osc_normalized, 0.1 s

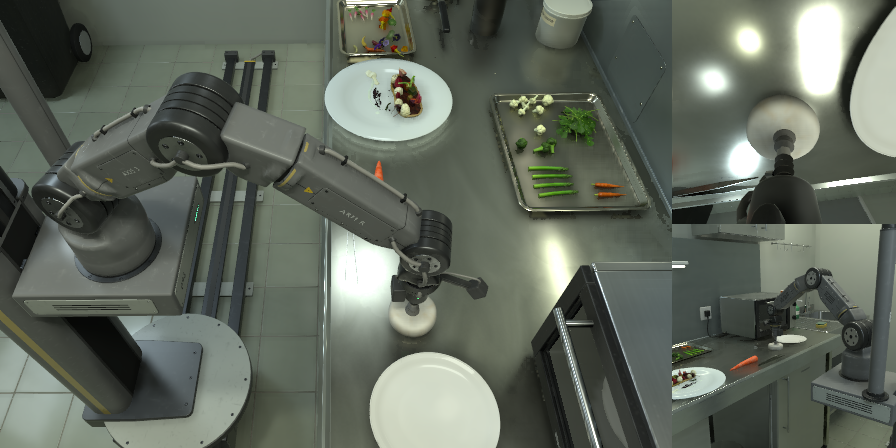R 605 -142 930, 0 0 -100, 0 -100 0, 0. Base. Camera 481 -581 1745, -1 61 -79, 100 0 -1

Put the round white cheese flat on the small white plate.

[-0.001, -0.004, 0.048, 0.000, 0.000, 0.000, 1.00, 0.000, 0.000, 0.000]
